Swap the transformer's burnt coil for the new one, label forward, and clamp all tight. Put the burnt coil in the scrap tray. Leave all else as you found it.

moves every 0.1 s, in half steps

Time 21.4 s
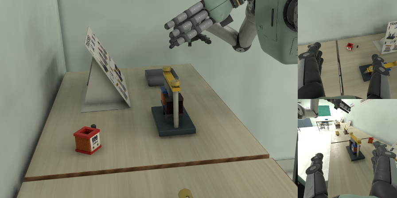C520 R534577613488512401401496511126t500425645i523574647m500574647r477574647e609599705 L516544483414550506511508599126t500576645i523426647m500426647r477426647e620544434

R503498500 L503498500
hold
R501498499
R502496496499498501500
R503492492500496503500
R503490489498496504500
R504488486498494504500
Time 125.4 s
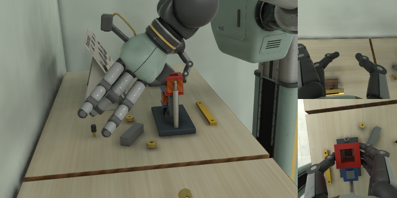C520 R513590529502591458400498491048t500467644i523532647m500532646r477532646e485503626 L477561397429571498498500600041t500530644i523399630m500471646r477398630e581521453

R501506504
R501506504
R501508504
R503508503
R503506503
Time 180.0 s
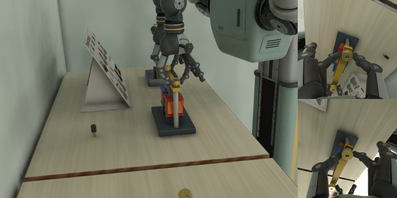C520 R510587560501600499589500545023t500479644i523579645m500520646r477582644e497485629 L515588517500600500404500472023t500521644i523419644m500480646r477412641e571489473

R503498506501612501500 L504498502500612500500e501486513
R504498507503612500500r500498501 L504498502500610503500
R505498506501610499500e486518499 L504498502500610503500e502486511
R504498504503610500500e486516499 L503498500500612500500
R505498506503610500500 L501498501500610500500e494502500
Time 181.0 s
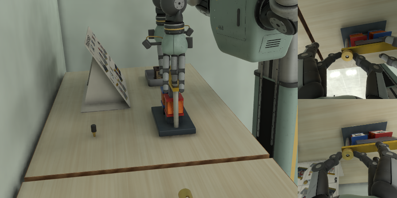C520 R509587560501600500496500400025t500479644i523577645m500521646r477578645e489495629 L516588517500600500521500598025t500521645i523422645m500479646r477413641e572485476

R505498503501544501500t500499500 L503500500500544500500
R504498502t500499500 Lt500501500m500500499
Rt500498500m500500499 L501498501t500501500i500498499m500499500r500499500
Rt500496500m500502499 L500498503500500500500t500504500m500497500
Rt500497500
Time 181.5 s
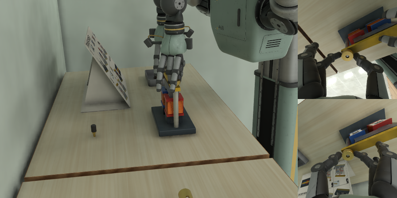C520 R510587560500600500477500403030t500476645i523577645m500523646r477578645e489495629 L516588517501600500540500592029t500524645i523421644m500477646r477411640e572486476

R501500501499474499500 L501498501500476500500i500498499m500498500r500499500
R501500501499430499500i500510495r500510495e508486503 L501498501500430500500i500488494r500494496
R501498501497400500500t500499500i500514492m500501501r500514492 L501498501500398500500i500484491r500491493
R503498503499390501500i500518490r500518489 L503498503500390500500m500499501r500489491
R503498503500388500500t500499500i500516490r500515489e511484498 L503498503499388499500i500488491r500492493
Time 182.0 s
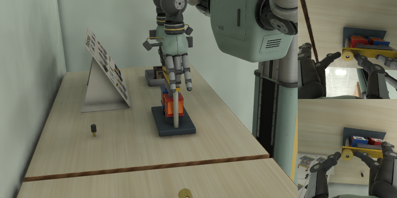C520 R510587560500600499531499405034t500474645i523587640m500525646r477588640e491492629 L516588517500600501487499599034t500527645i523409638m500475646r477406637e571489473

R501498501499390499500i500511492r500511492 L501498501499390499500i500491493
R500498503499388499500i500506495r500507494e513482499 L501498501500388500500e495512494
R501500504497388500500i500504496 L501500501500388500500i500496497r500494495
R503500503499388501500 L503500503499388499500r500494495
R501498501500390500500e516482497 L501498501499390499500r500494495e492510497
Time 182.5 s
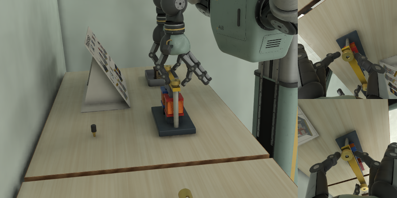C520 R510587560500600499598499479035t500473645i523600631m500526647r477602630e494488630 L516588517500600500408500539035t500527645i523398629m500474647r477402633e570493471

R501498501499390499500i500502498 L501498501500390500500
R501498501499388499500e516482499 L501498501500388500500
R503500503497388500500 L501498501501388499500
R501498501497388500500 L500498503500388497500e493508498
R501498501499388499500 L503500503499388499500
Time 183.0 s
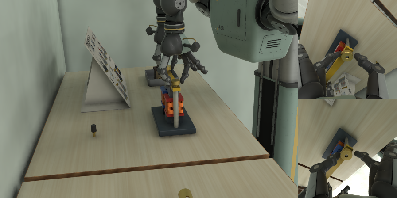C520 R510587560501600500560500580035t500473645i523599632m500526647r477602629e499483629 L516588517501600501427501432035t500527645i523397629m500474647r477397629e569496469

R500498503500392500500e519480494 L503498503499390499500e500488508
R503500503497388500500 L503498503500388500500
R503498503497390500500e519480497 L501498501500390500500e497500500
R501498501497390500500 L501500501501390499500
R501498501499390499500 L501498501500390497500e494506500
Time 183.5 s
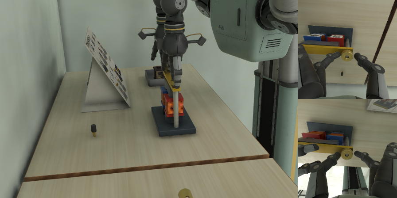C520 R510587560500600500471500596035t500473645i523599632m500526647r477602629e504478628 L516588517500600500511500401035t500527645i523397629m500474647r477397629e569495469

R501500501499390499500t500503500m500496500 L501498501499390499500t500496500m500504500e497500503
R500498503497388500500t500504500m500495500 L503498503499390499500t500494500m500506500
R501498504499414501500t500504500m500495500e519486494 L503498503500414500500e496506498
R503498503500462500500t500504500m500495500 L501498501500460500500t500495500m500501500
Rt500504500m500499500 L501498501t500497499m500506498
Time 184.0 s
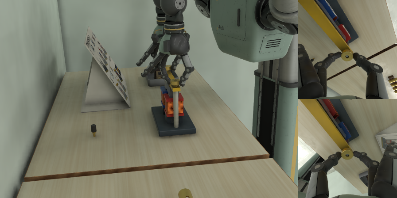C520 R510587560500600500407500538028t500476645i523599632m500522647r477602629e508474627 L516588517500600500584500446028t500523645i523397629m500478647r477397629e569496469

Rt500504499m500492497r500499501 L503498503500502500500t500491497i500503502m500516494r500503502
R501500501500528500500t500508497i500499500m500484494r500494505 L501498504500528500500t500486494i500506505m500525490r500506505
R501500501500572500500t500512495i500496503m500478491 L503498503500570500500t500485494i500506505m500525490r500506505
R501498501501600501500t500513495i500494504r500494505e481516503 L503498503500600503500t500484494i500506505m500525490r500506505e503490506
R501498501501608501500t500514495i500496503m500477491r500494505 L503498503500610503500i500506505r500506505
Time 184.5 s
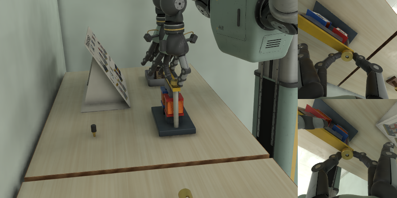C520 R510587560501600500432500573024t500478644i523592638m500519646r477597634e506477628 L516588517500600500554500416024t500521645i523404634m500480646r477403634e569495470

R501498501501610501500i500498502m500478491r500493505 L503498503500612500500i500507505r500507505e501486510
R501498501501610501500r500493505 L501498501500610500500i500507505r500507505
R500498503501610501500r500493504e483516499 L503498503500610500500
R500498503501610501500i500499500r500493504 L503498503499608501500i500504502r500504503
R500498503501612501500 L503498503500612503500e502486509
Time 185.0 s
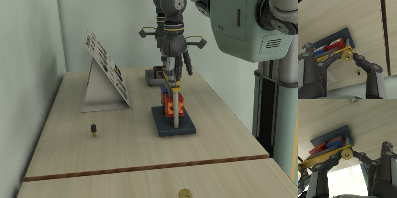C520 R510587560501600500528500596023t500478644i523589640m500519646r477587641e500481629 L515588517500600500455500411024t500521645i523412641m500480646r477412640e570492471

R498498504501612501500i500497502r500494503 L504498502501612501500i500502501r500501500
R500498506501610501500i500494503r500494503e484516501 L504498502500610500500i500504502r500499499
R500498506503612500500 L504498502499610501500
R501498507503612500500i500497502r500496502 L504498502499612501500e501486513
R501498507503612500500i500496502r500497501 L504498502499612501500i500504502
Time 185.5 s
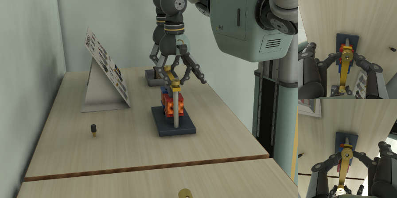C520 R510587560501600499597500525023t500478644i523583643m500519646r477580644e496486629 L515588517500600501400500493023t500521645i523417643m500480646r477416643e571489473

R502498509503612500500e487516501 L504498502499610501500e502486511
R504498507503610500500i500499500e489514499 L503498500500610500500
R504498507501610501500i500499500e487518501 L503498500500610500500
R504498507501610501500e486520502 L503498503500610503500
R507498507503610500500i500497501e486518499 L503498503500610503500e496508496
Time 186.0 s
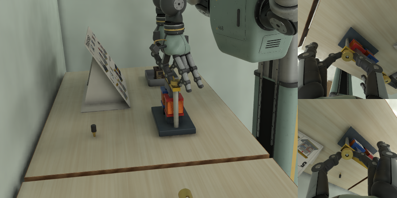C520 R509587560500600499577500437024t500478644i523580644m500519646r477578645e492491629 L516589517501600500435500576023t500521645i523420644m500480646r477416643e572485476

R507498507501610499500e487518498 L501498501501610501500
R505498506501610499500t500508497i500499500m500489496e487518501 L501498501500610500500t500492497i500501500m500512496r500498499
R508498506501610499500t500501500i500502499m500499500e490516498 L503498503499610501500t500499500i500499500m500500501r500499500
R507498505501586501500t500499500m500501500e497504497 L503498503500588503500t500501500i500499500m500499500
R507498502500542500500e503496497 L503498500501544501500
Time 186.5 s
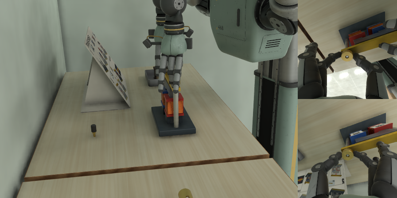C520 R509587560500600500488500401026t500478644i523579644m500522647r477578645e490494629 L516588517501600500530500595026t500522645i523420644m500479647r477415643e573484477

R504500502500512500500t500498500m500499499 Lt500501500i500501500m500500499r500501500
Rt500498500m500500499 Lt500501500i500499499r500499500
Rt500496500m500501499 Lt500504500i500496498m500496500r500498499
Rt500498500m500502500 Lt500504500r500499500
Lm500497500r500498499
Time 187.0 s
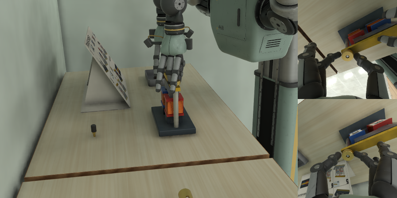C520 R510587560500600500477500403031t500474645i523580644m500523646r477578645e490493629 L516588517500600501540499592033t500526645i523416643m500476647r477414642e573484477

R501498501500474500500 L503498503500476500500i500491494m500499500r500492494
R501498501500430500500i500507496r500508496 L503498503499432499500i500487491r500493495
R501498501499400499500t500499500i500513493m500501500r500514492e511486501 L501500501499400499500i500486490r500489492
R501498501499390499500i500514492r500514492 L500500503500388500500i500489492
R503498503497386500500i500512492r500513492 L501498501500386500500t500499500r500492494
